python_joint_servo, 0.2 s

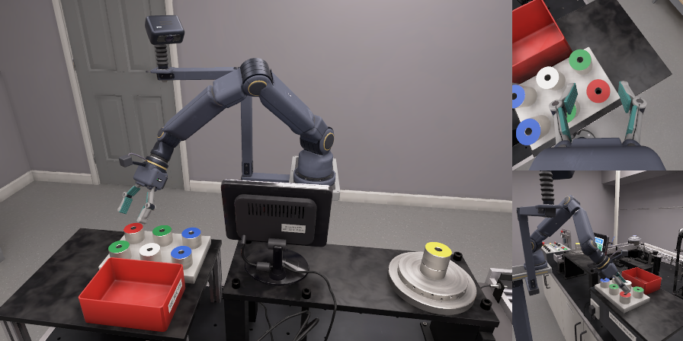R joints 36 45 -46 103 96 51 71, 396 -473 50, 58 -32 -75, -48 -88 0, 70. Camera 1149 -33 565, -89 -13 -43, -14 99 -1
arm.servo_j([0.625, 0.792, -0.808, 1.789, 1.669, 0.892, 1.247])
arm.gripper.move(0.070)

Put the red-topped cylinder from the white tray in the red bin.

arm.servo_j([0.626, 0.845, -0.803, 1.778, 1.727, 0.898, 1.214])
